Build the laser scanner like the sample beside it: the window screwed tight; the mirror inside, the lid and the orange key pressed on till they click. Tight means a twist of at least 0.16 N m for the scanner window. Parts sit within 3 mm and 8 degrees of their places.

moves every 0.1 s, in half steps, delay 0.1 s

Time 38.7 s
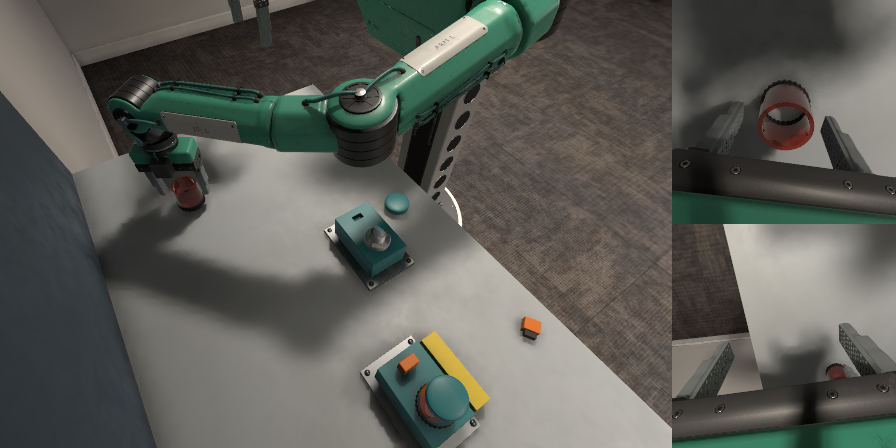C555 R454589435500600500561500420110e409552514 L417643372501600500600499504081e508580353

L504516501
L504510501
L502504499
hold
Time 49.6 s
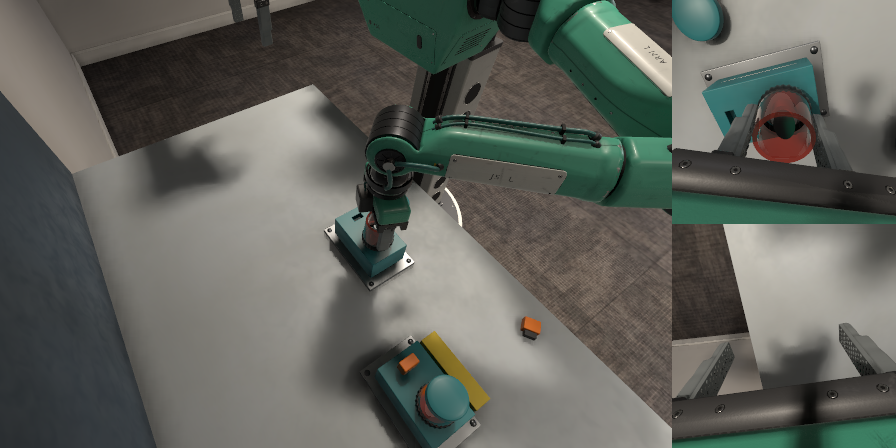C555 R454589435500600500561500420110e409553514 L518631339500600500511500401054e609570320

L501510502500518500500
hold
L503510501500502500500
hold
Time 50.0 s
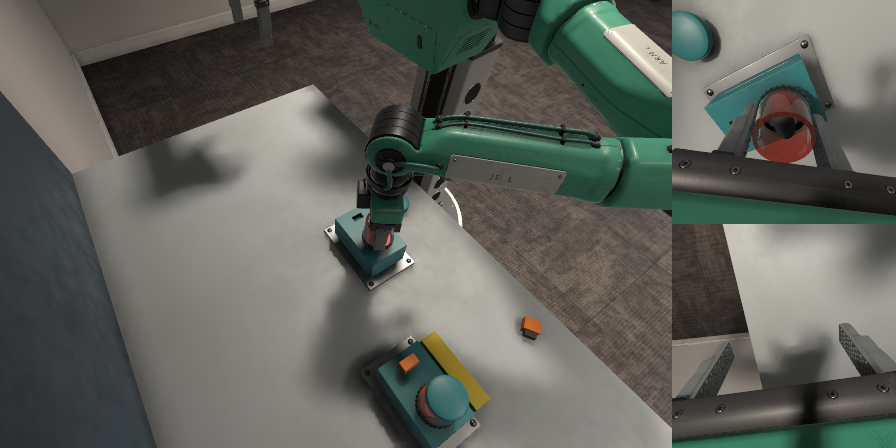C555 R454589435500600500561500420110e409553514 L518631339500600500496500400054e608570320

hold
L501510502500512500500
L501510502500526500500
L501508502500540500500
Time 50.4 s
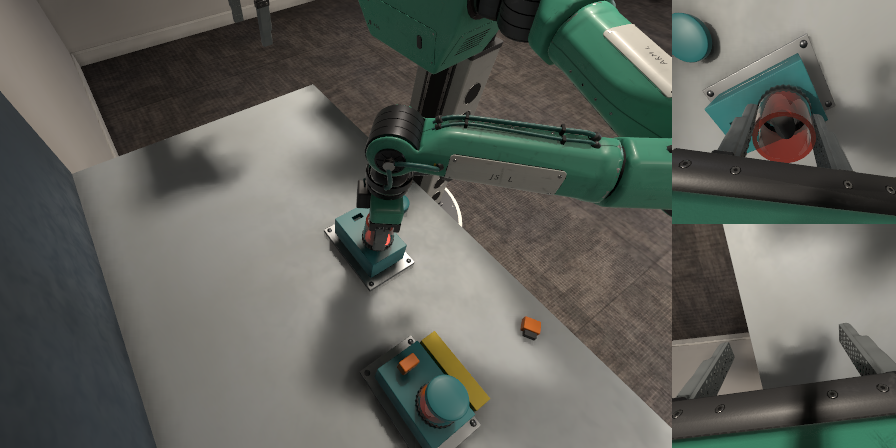C555 R454589435500600500561500420110e409553514 L518631339500600500492500400054e609570320

L501508502500552500500e497496499
L501508502500562500500e499494498
L501510502500568500500
L500510500500572500500
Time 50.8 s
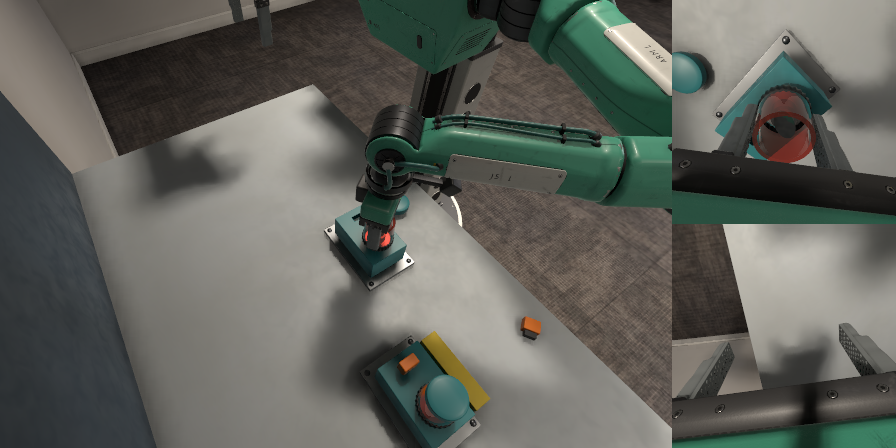C555 R454589435500600500561500420110e409553514 L518631339500600500456500410054e608569320

L500510500500572500500
L500508500500572500500
L500508500500572500500
L500508500500572500500
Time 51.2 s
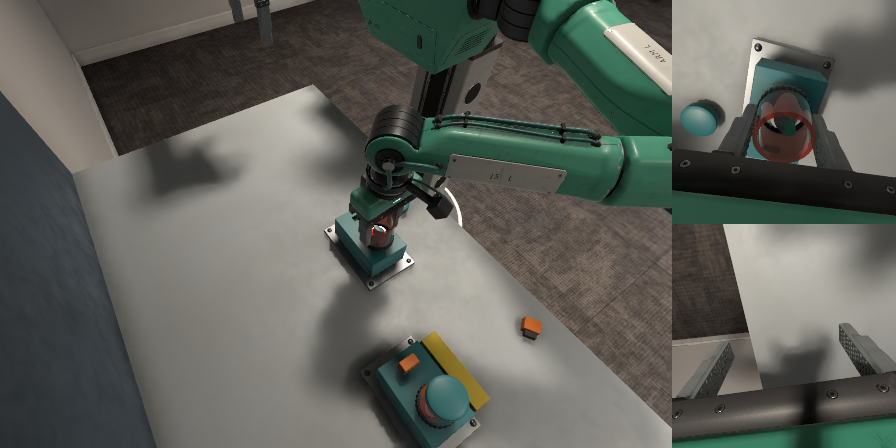C555 R454589435500600500561500420110e409553514 L518631339500600500416500445054e608569320

L500508500500572500500e497496499
L500508500500572500500
L500508500500572500500
L500508500500572500500
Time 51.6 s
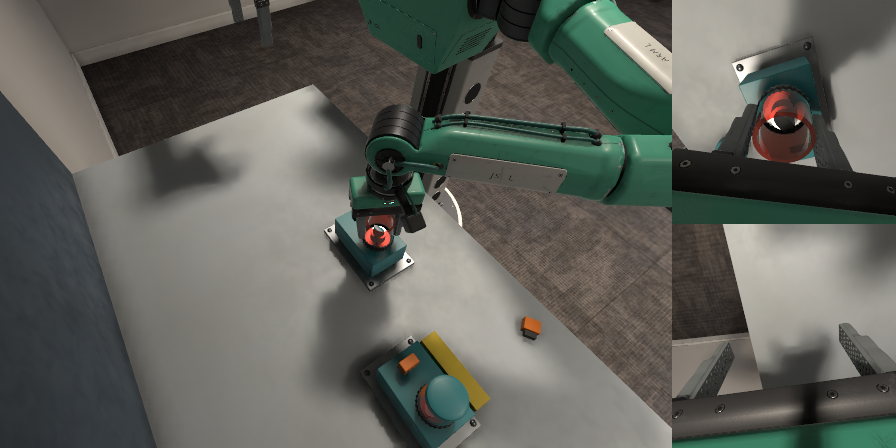C555 R454589435500600500561500420110e409552514 L518631339500600500400500496054e608569320

L501508502500572500500
L501506502500572500500
L501506502500572500500
L500506500500572500500e497496499
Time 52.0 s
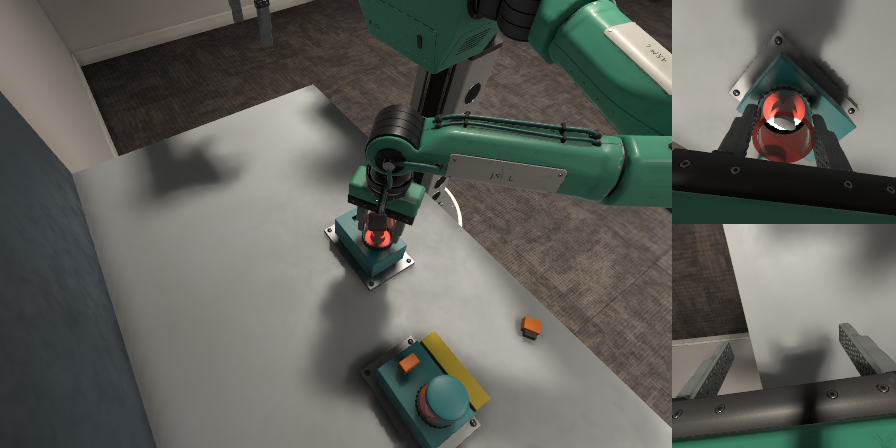C555 R454589435500600500561500420110e409553514 L518631339500600500412500548054e608569320

L500506500500572500500
L500506500500572500500
L500506500500572500500
L500506500500566500500
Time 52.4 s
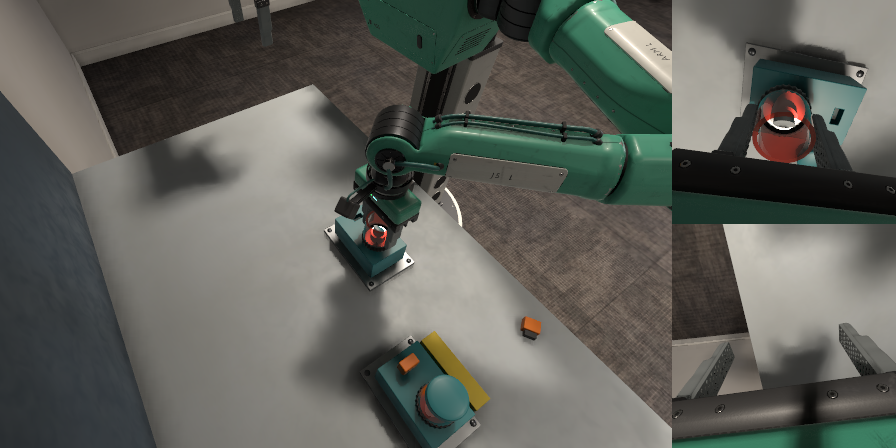C555 R454589435500600500561500420110e409552514 L518631339500600500449500586054e608568320

L500506500500558500500
L500506500500546500500
L500506500500534500500
L500506500500518500500
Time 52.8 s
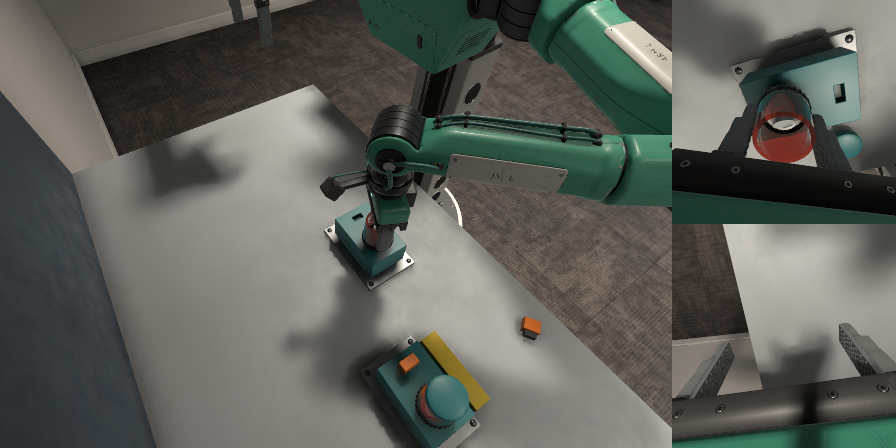C555 R454589435500600500561500420110e409552514 L518631339500600500490500599054e609568320

hold
hold
L500502500500500500505
L500500500500500500515
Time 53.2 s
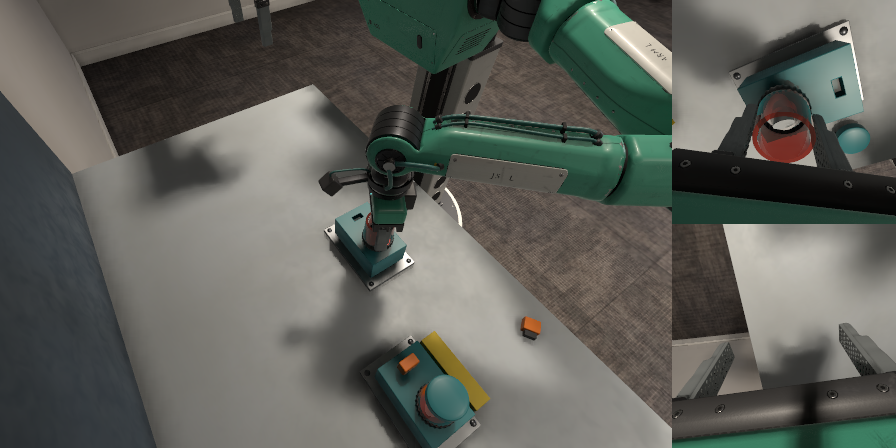C555 R454589435500600500561500420110e409552514 L518631339500600500497500600054e609569320

L500500500500500500514
L501498502500498500500
L503496503500484500500
L503496503500466500500e497492499
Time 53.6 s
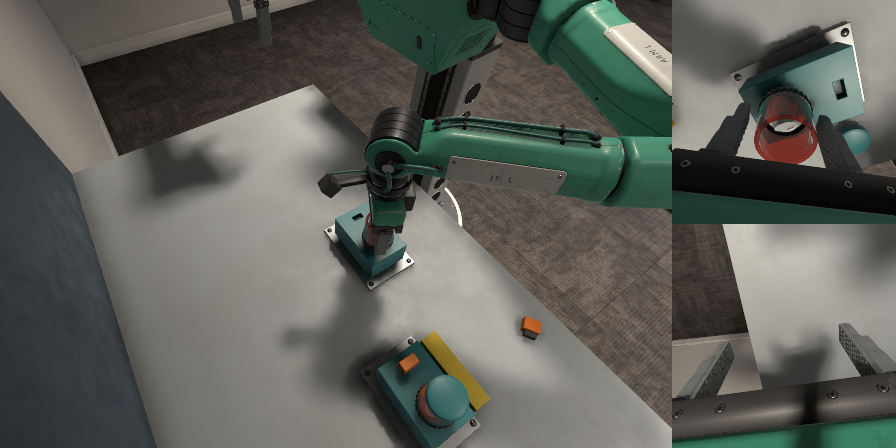C555 R454589435500600500560500420110e409552514 L517631339500600500497500600068e609569320

L501498504500446500500
L501498502500430500500
L501498502500416500500
L501498502500406500500
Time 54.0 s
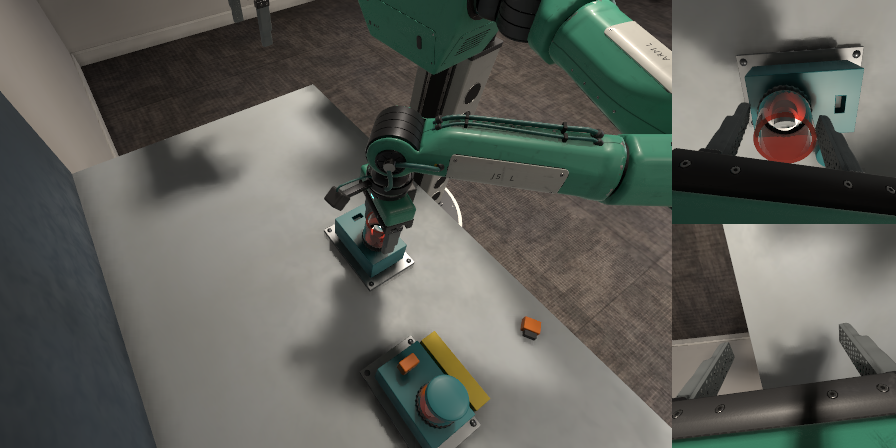C555 R454589435500600500561500420110e409552514 L518631339500600500460500592068e609568320

L501498502500404500500
L501498502500404500500
L501498502500402500500e496498499
L501498504499402498500
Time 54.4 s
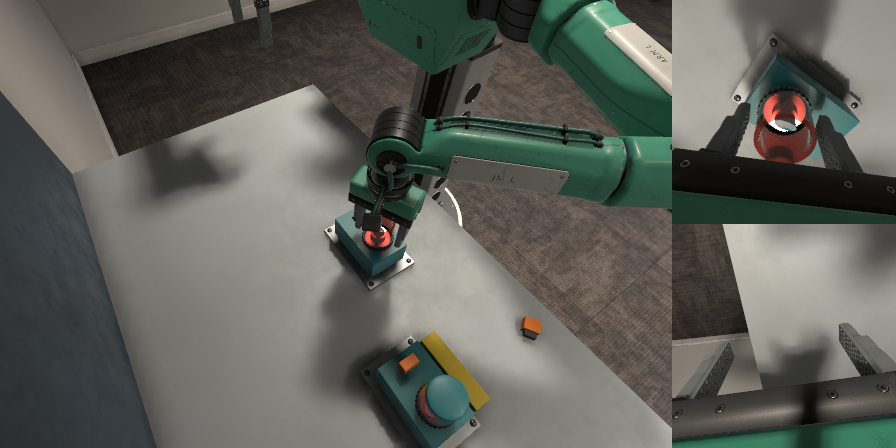C555 R454589435500600500561500420110e409552514 L518631339500600501409500542068e609569320

L501498504499402498500
L501500504500402500500
L499496503498402501500
L499496503500404500500e493496498
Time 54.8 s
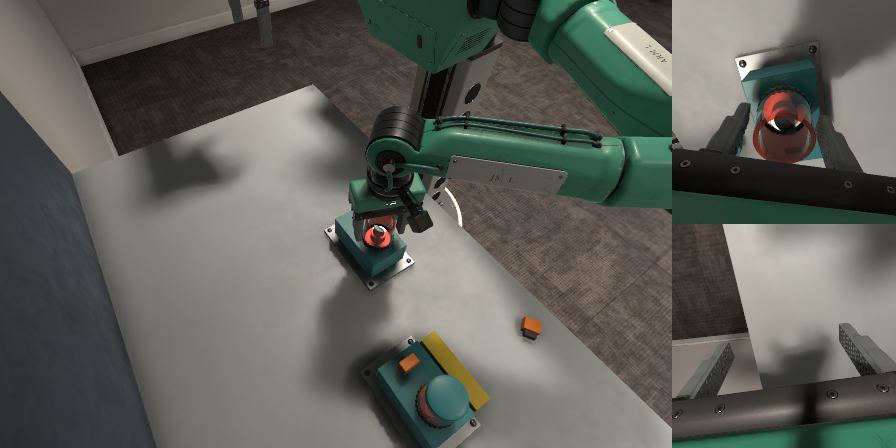C555 R454589435500600500561500420110e409552514 L518631339500600500405500470068e609569320

L501498502500404500500
L501498502500402500500
L501500504500402500500
L501500502500404500500
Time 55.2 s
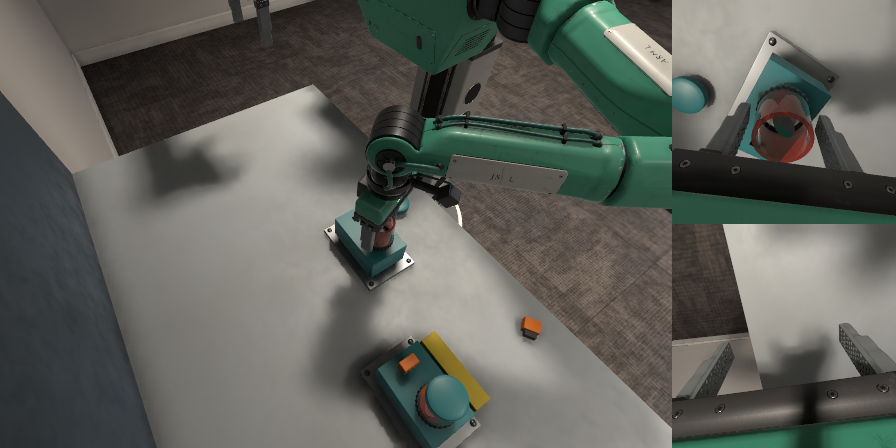C555 R454589435500600500561500420110e409553514 L518631339500600500450500413068e609569320

L501498502500404500500
L499498503500404500500e491496499
L499498503500402500500
L501498502500402500500
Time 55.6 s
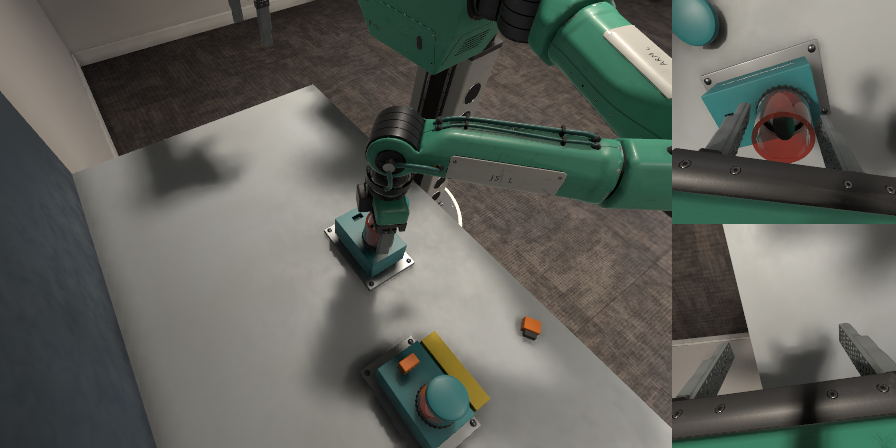C555 R454589435500600500561500420110e409552514 L518631339500600500520500402068e609570320

L503500501500402500500
L503500501500402500500
L501498502500402500500
L501498502500404500500e497498499
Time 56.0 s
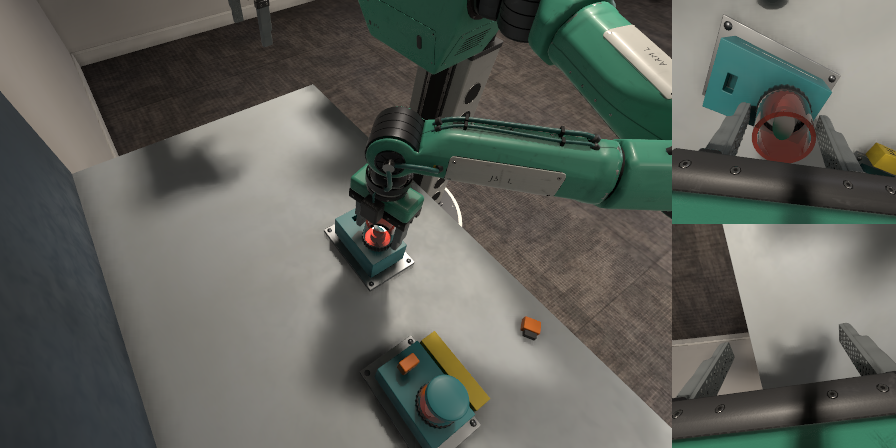C555 R454589435500600500561500420110e409552514 L518631339500600500582500442068e609570320

L501498502500402500500
L501496502500402500500
L501496504500404500500
L503498503500404500500
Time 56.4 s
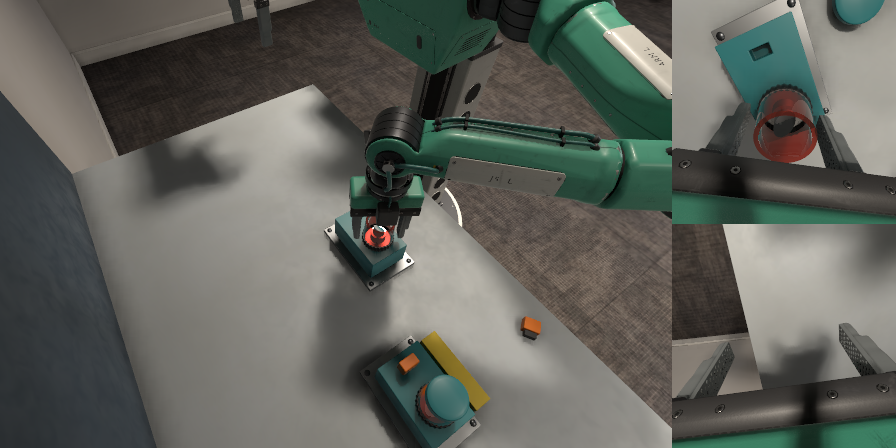C555 R454589435500600500561500420110e409552514 L518631339500600500599500512068e609571320

L503498501500410500500e496496499
L501498502500420500500
L501498502498438501500
L501500502498456501500
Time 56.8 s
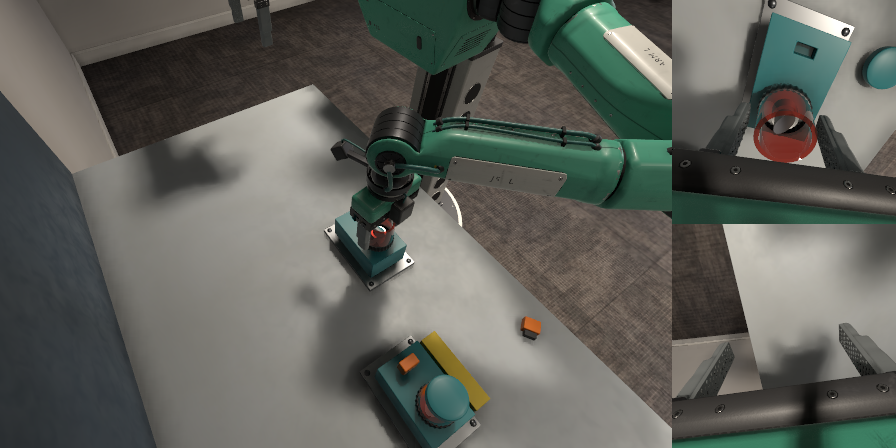C555 R454589435500600500561500420110e409553514 L518631339500600500570500571068e609570320

L501498504500478500500
L501498504500494500500
hold
L501498502500500500460
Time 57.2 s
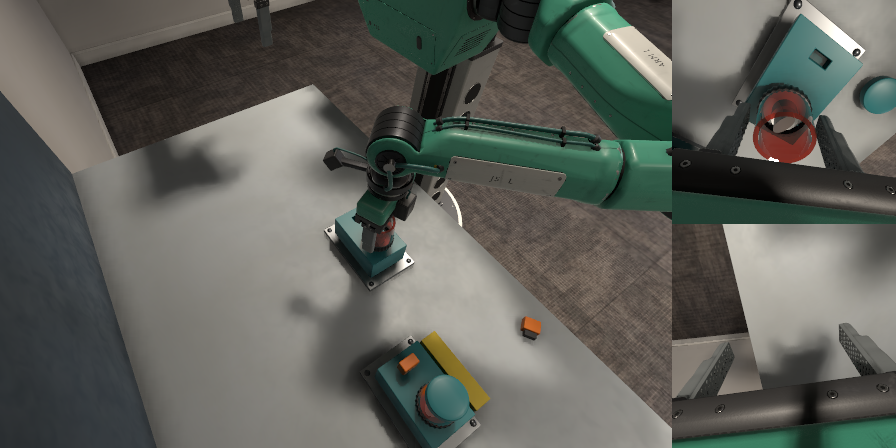C555 R454589435500600500561500420110e409553514 L518631339500600500554500584068e609571320

L501498502500500500460
L501498502500500500460
L500498500500500500490
L500498500500500500490
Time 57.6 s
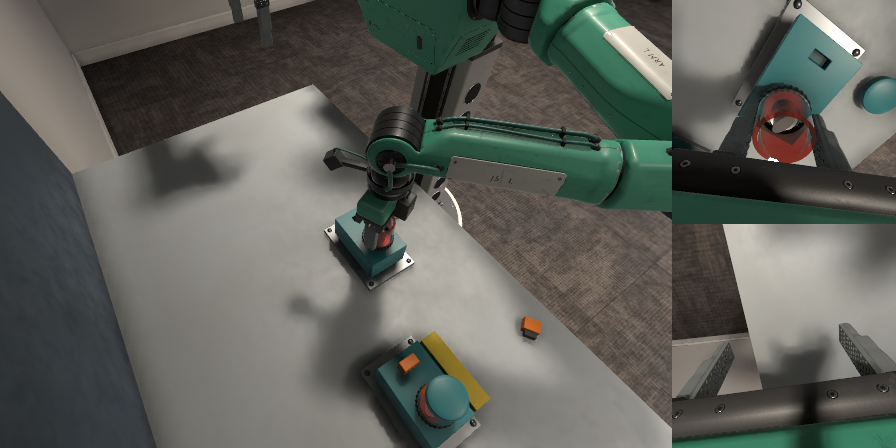C555 R454589435500600500561500420110e409553514 L518631339500600500554500584053e609571320

L500498500500500500490
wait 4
L501502502500514500500
L501504502500528500500
L501504502500542500500
L501504502500556500500
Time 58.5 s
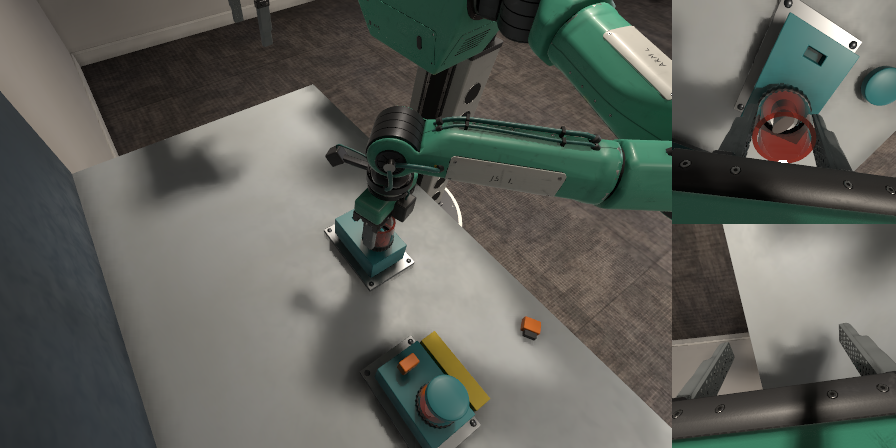C555 R454589435500600500561500420110e409553514 L518631339500600500565500576053e609571320

L501502502500566500500
L501502502500572500500
L501502502500576500500
L501502502500578500500e497496499
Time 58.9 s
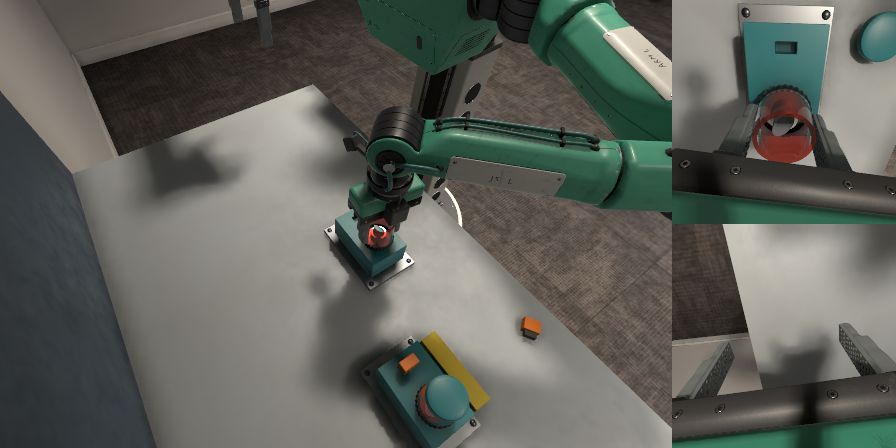C555 R454589435500600500561500420110e409553514 L518631339500600500593500535053e609571320

L501504502500578500500
L501504502500576500500
L501504502500576500500
L501504502500576500500
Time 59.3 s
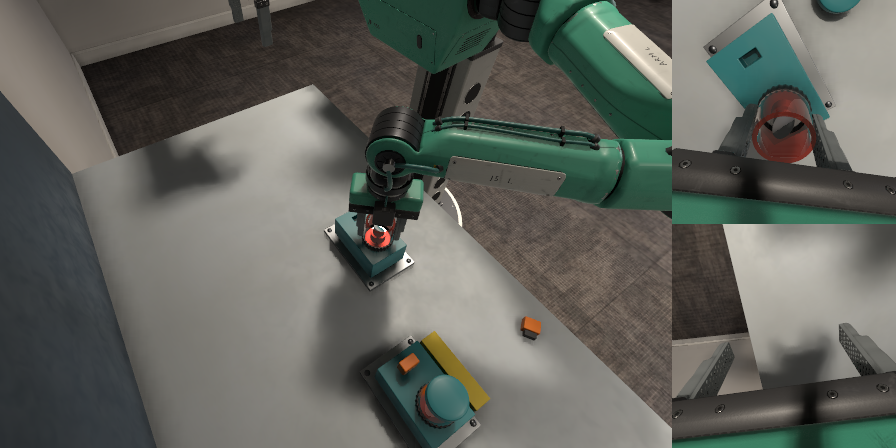C555 R454589435500600500561500420110e409552514 L518631339500600500598500479053e609571320

L501504502500576500500e497498499
L501502502500576500500
L501502502500576500500
L501502502500576500500
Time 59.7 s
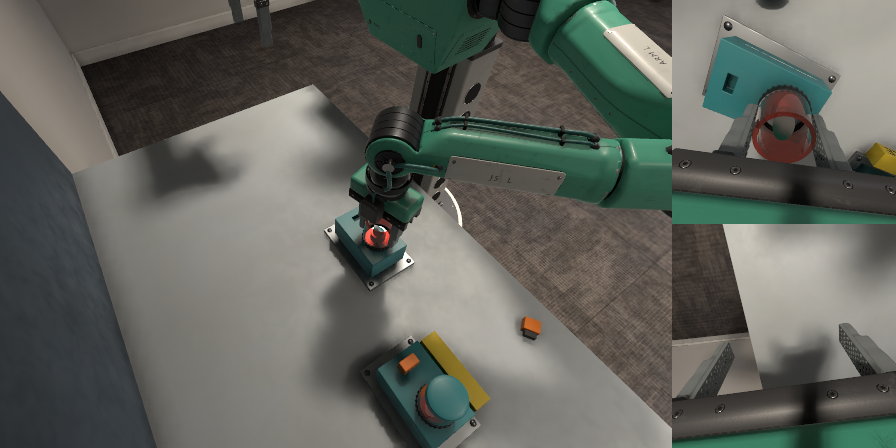C555 R454589435500600500561500420110e409552514 L518631339500600500571500429053e609570320

L503502501500576500500
L503502501500576500500e497494499
L503502501500576500500
L503502501500576500500
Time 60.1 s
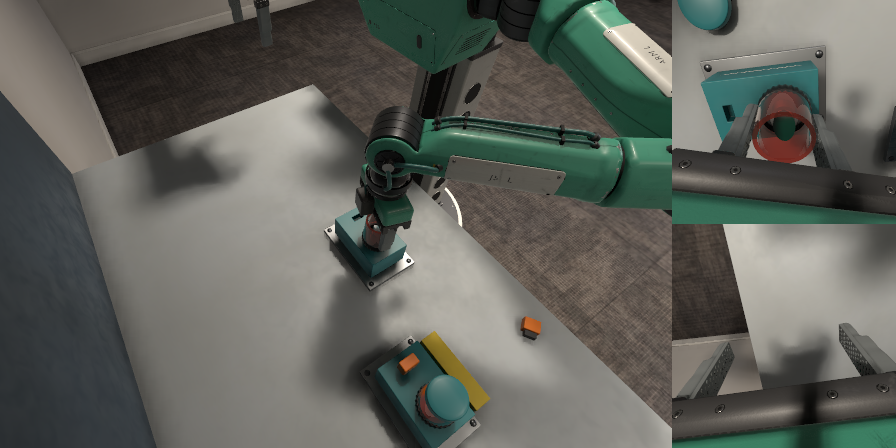C555 R454589435500600500561500420110e409552514 L518631339500600500522500402053e609570320

L501502502500570500500
L501502502500562500500
L501502502500548500500
L501502502500534500500
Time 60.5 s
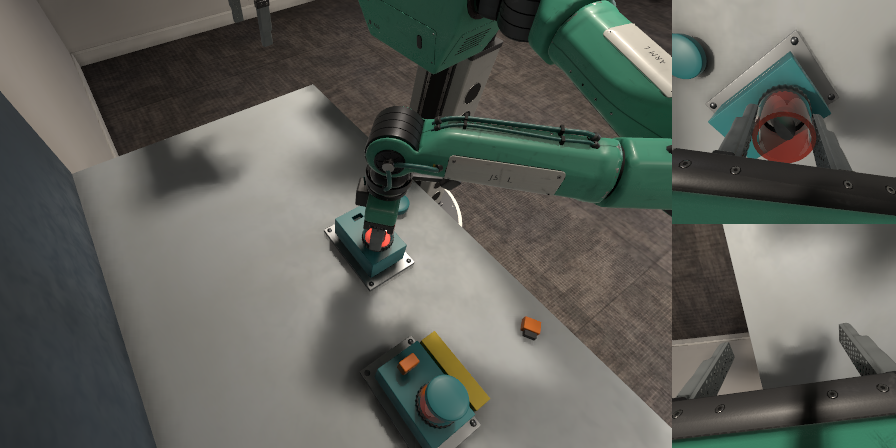C555 R454589435500600500561500420110e409552514 L518631339500600500473500404053e608570320

L500502500500520500500
hold
hold
L500502500500512500500
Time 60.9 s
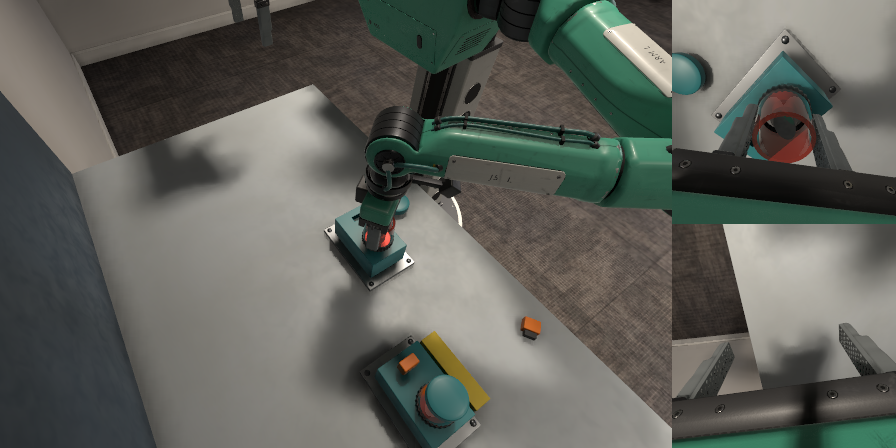C555 R454589435500600500561500420110e409552514 L518631339500600500461500408053e608570320

L500504500500524500500
L500504500500538500500
L500502500500550500500e497496499
L500504500500558500500
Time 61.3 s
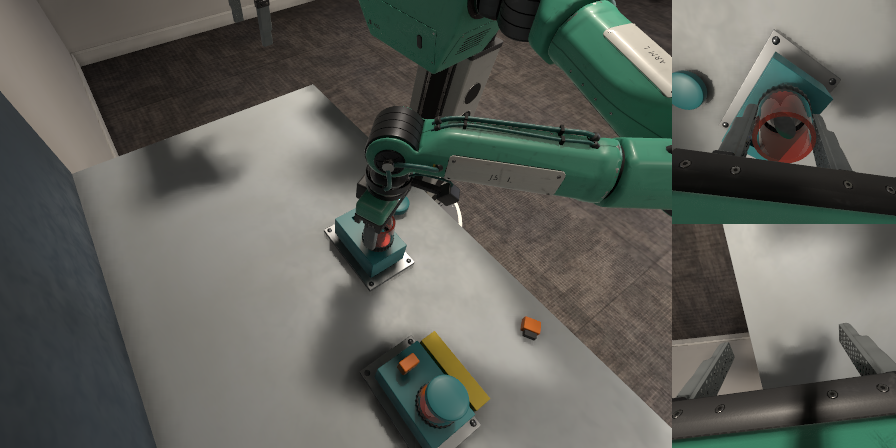C555 R454589435500600500561500420110e409552514 L518631339500600500442500418053e608570320

L500504500500564500500
L500504500500568500500
L502504499500568500500
L502502499500568500500
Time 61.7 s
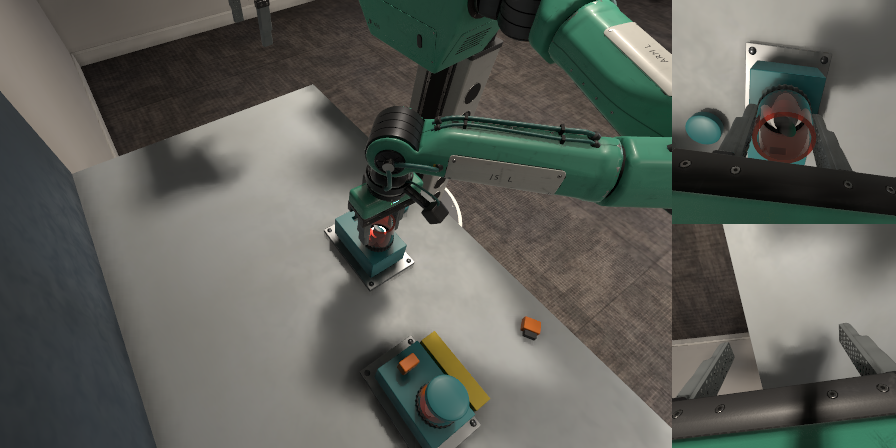C555 R454589435500600500561500420110e409552514 L518631339500600500411500455053e608569320

L502502499500568500500e496496499
L500502500500562500500
L500502500500554500500
L502502499500544500500
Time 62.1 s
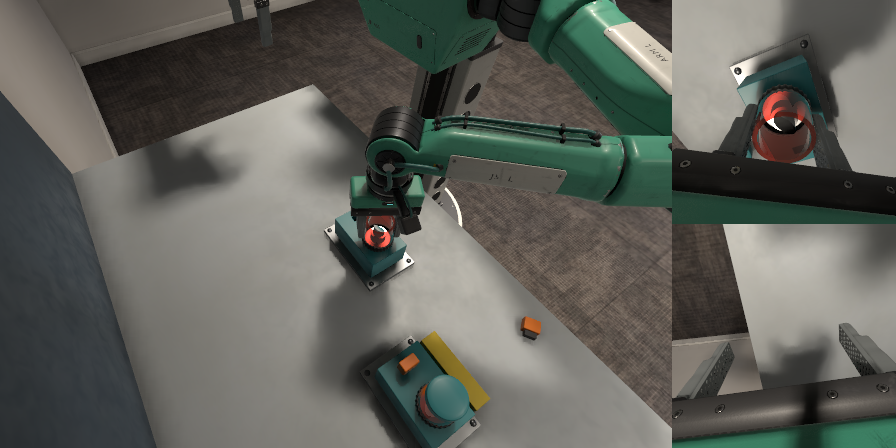C555 R454589435500600500561500420110e409553514 L518631339500600500400500501053e609569320

L502502499500532500500
L502502499500516500500
L502502499500506500500
hold
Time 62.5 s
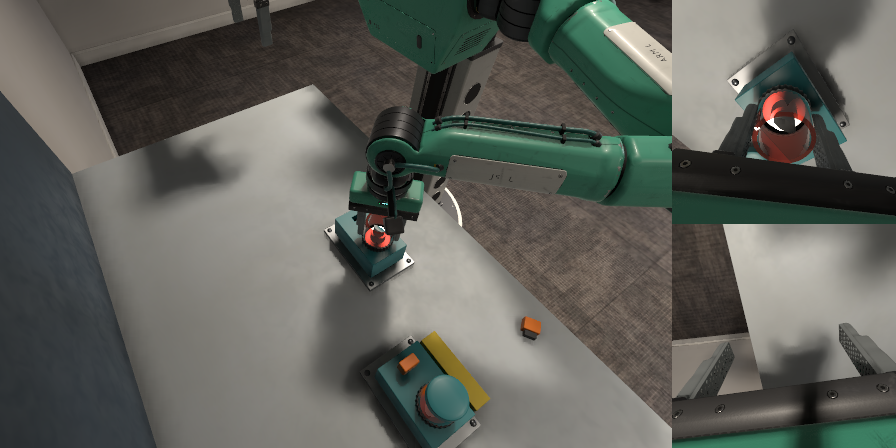C555 R454589435500600500561500420110e409552514 L518631339500600500402500520053e609569320

hold
L502502499500510500500
L502502499500524500500
L502504499500538500500
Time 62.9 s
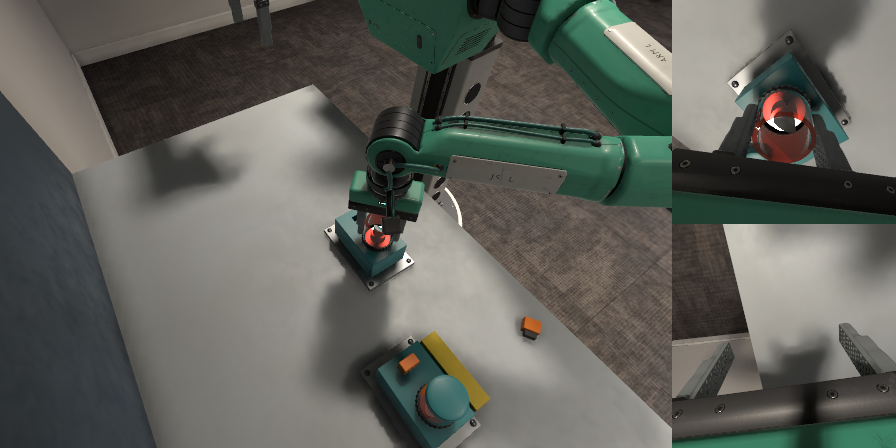C555 R454589435500600500561500420110e409552514 L518631339500600500403500526053e609569320

L502504499500550500500
L499504498500560500500
L499504498500564500500e493492498
L499504498500566500500
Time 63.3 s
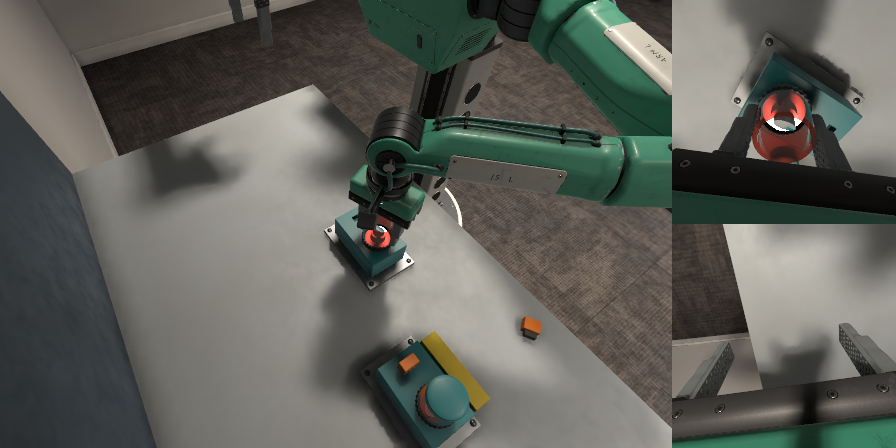C555 R454589435500600500561500420110e409552514 L518631339500600500421500561053e609569320

L500504500500568500500
L500504500500568500500
L502504499500568500500
L502504499500564500500
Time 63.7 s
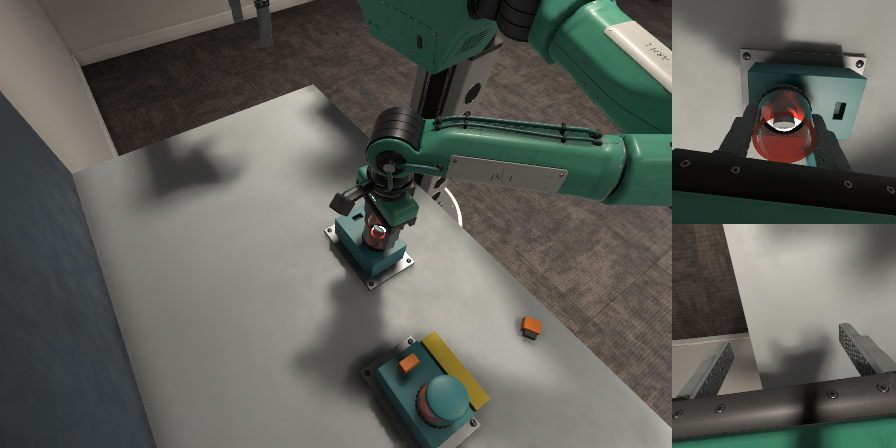C555 R454589435500600500561500420110e409553514 L518631339500600500460500592053e609568320

L502504499500556500500
L500502500500542500500
L500502500500530500500
L500502500500518500500
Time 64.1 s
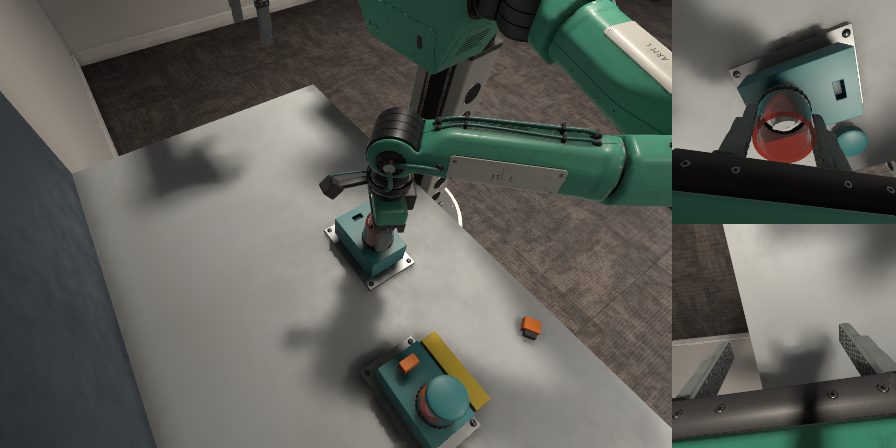C555 R454589435500600500561500420110e409553514 L518632339500600500496500600053e609568320

hold
hold
L500500500500500500506
L500498500500500500514
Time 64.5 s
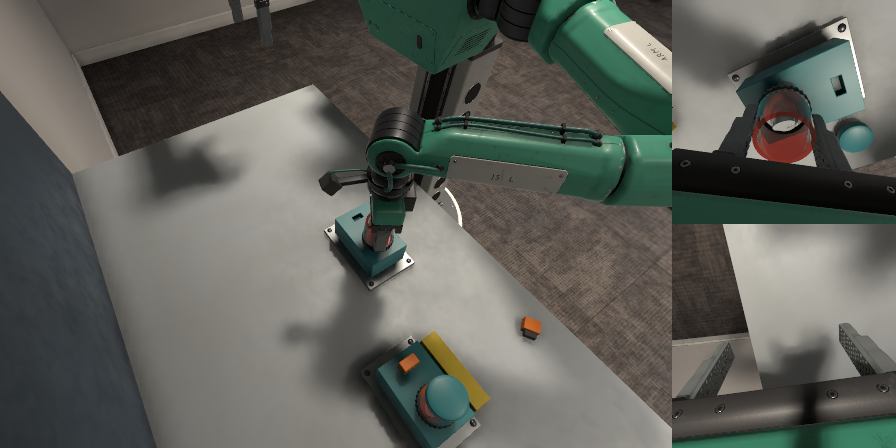C555 R454589435500600500561500420110e409553514 L518632339500600500501500600053e609568320

hold
L501498502500498500500
L501498504500484500500
L501498504500466500500
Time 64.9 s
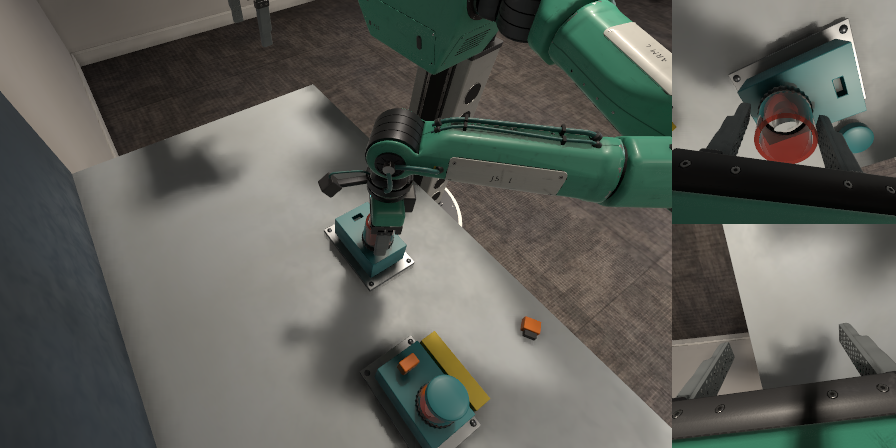C555 R454589435500600500561500420110e409553514 L518632339500600500499500600067e609568320

L501498502498446501500
L501498502498428501500e497496499
L501498504500414500500
L499498504500406500500
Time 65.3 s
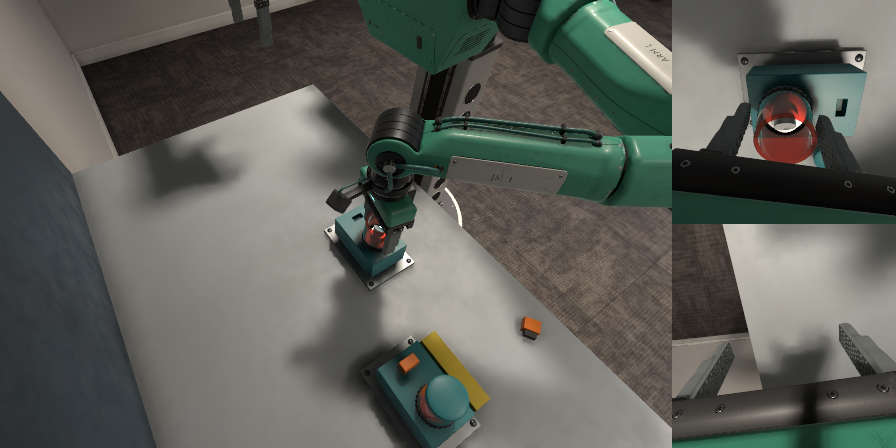C555 R454589435500600500561500420110e409552514 L518632339500600500455500589067e609568320

L501498504500402500500
L501496502500402500500
L501498502500402500500e497500499
L501498502500404500500
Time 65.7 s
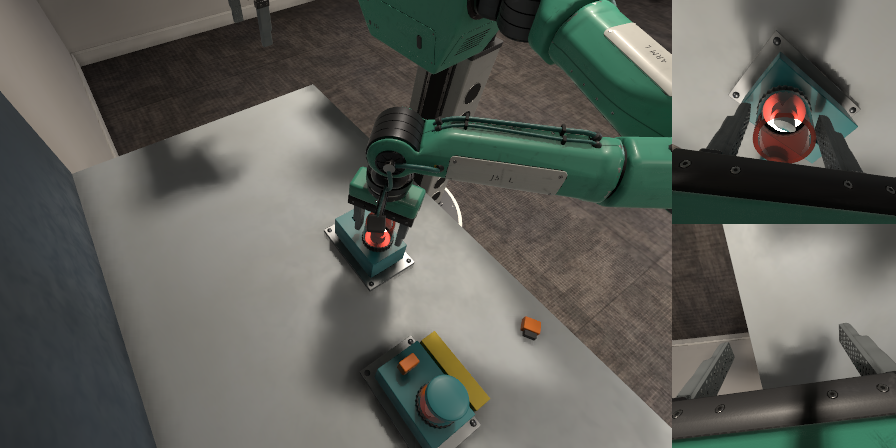C555 R454589435500600500561500420110e409552514 L518631339500600500407500536067e609569320

L501498502500404500500
L501498502500402500500
L501498502500400500500e491496499
L501498502500402500500
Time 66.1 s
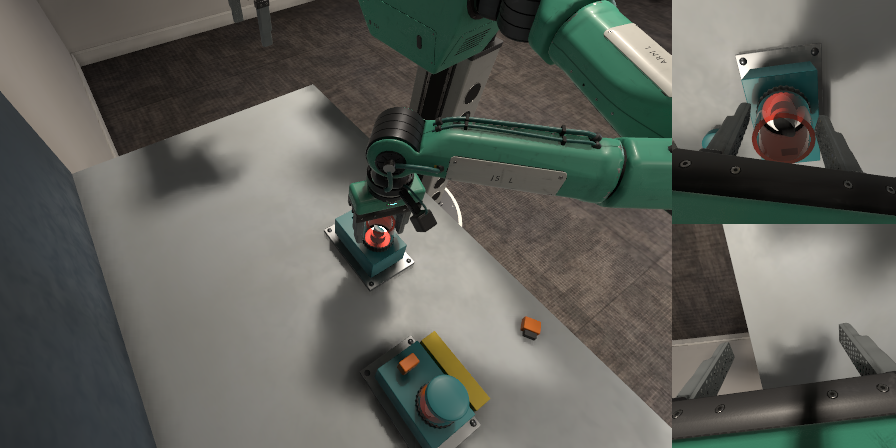C555 R454589435500600500561500420110e409552514 L518631339500600500407500463067e609569320

L501498502500402500500
L501498504500402500500
L501498502500402500500
L501498502500402500500
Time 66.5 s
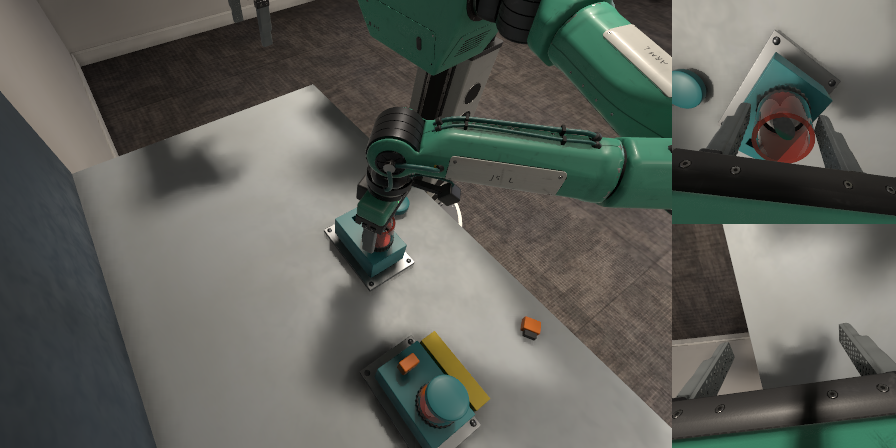C555 R454589435500600500561500420110e409553514 L518631339500600500456500410067e609569320

L501498502500404500500e496500499
L501498502500402500500
L501498504500400500500
L501500504500402500500
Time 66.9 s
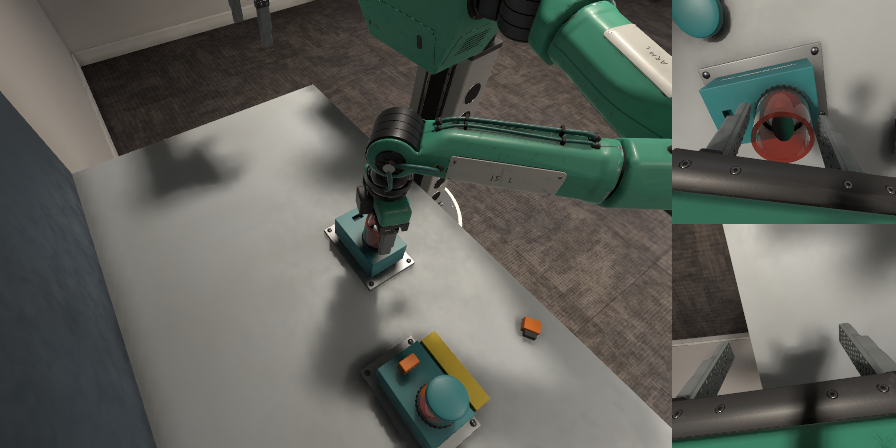C555 R454589435500600500561500420110e409552514 L518631339500600500529500404067e609570320

L501498502500404500500e497500499
L500498500500402500500
L501496502500402500500
L503498503500402500500
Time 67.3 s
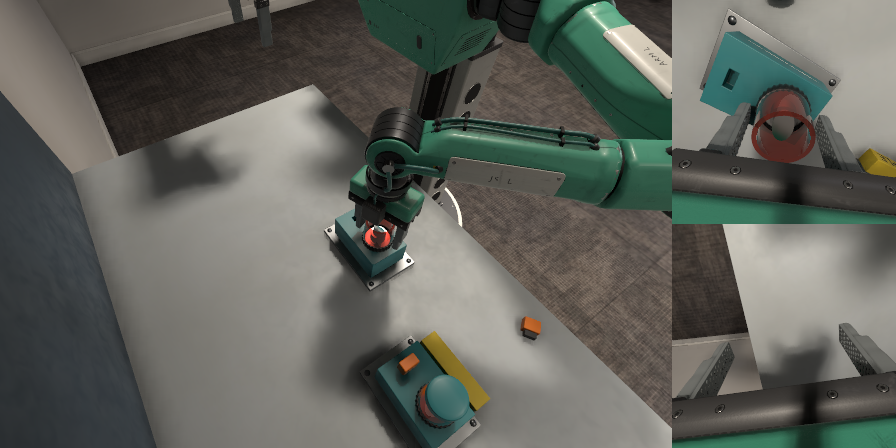C555 R454589435500600500561500420110e409552514 L518632339500600500586500449067e609570320

L501498504500402500500e497498499
L501498502500402500500
L501496502500402500500
L501498502500404500500
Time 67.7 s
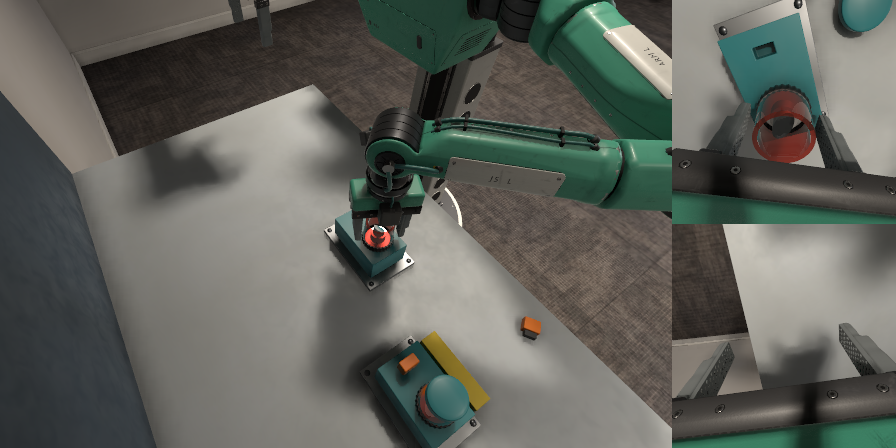C555 R454589435500600500561500420110e409552514 L518631339500600500598500520067e609570320

L501498502500410500500
L499498504498420501500
L499498504498438501500e493496498
L501500502500456500500
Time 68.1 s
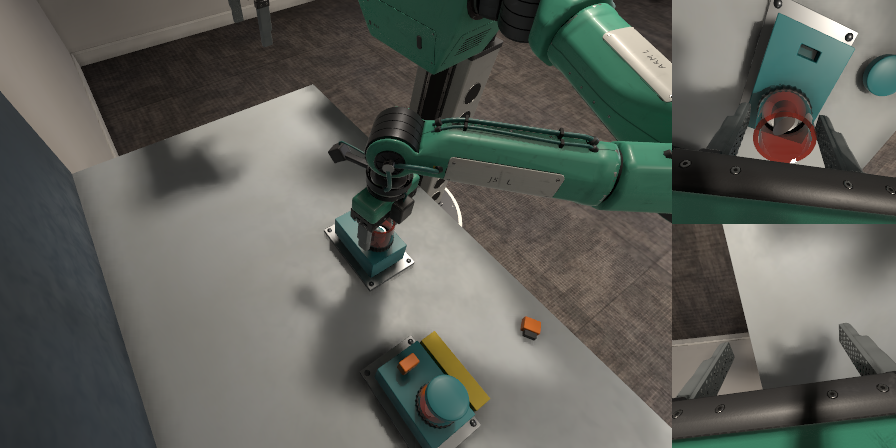C555 R454589435500600500561500420110e409552514 L518631339500600500566500575067e609572320

L500498500500476500500
hold
hold
L501498504500500500460
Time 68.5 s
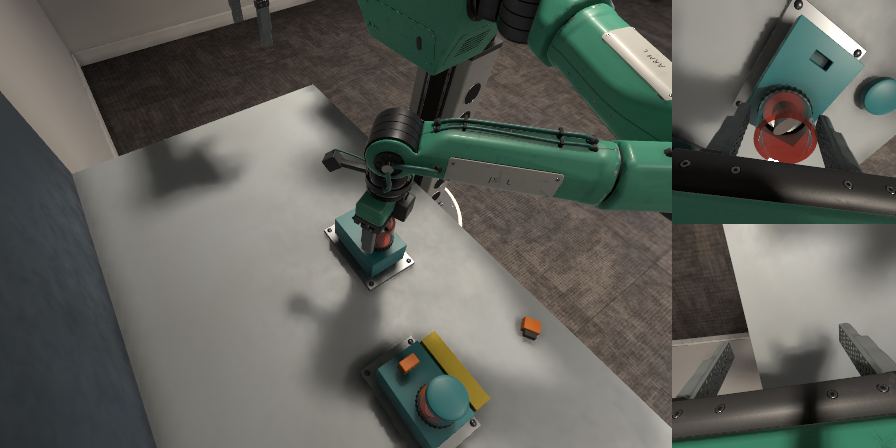C555 R454589435500600500561500420110e409553514 L518632339500600500554500584067e608571320

L501498504500500500460
L501498502500500500460
L500498500500500500490
L500498500498500501490
L500498500498500501490
hold
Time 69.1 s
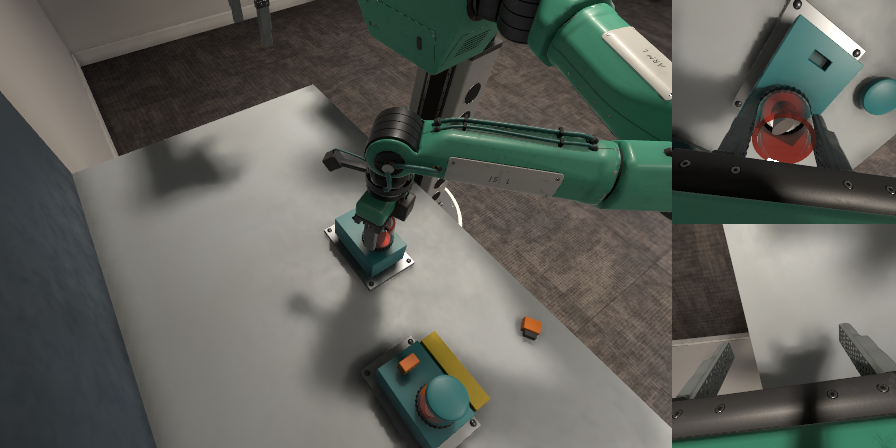C555 R454589435500600500561500420110e409553514 L518632339500600500554500584054e608571320

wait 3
L500500500500512500500
L502502499500526500500
L502500499500538500500
L500500500500550500500
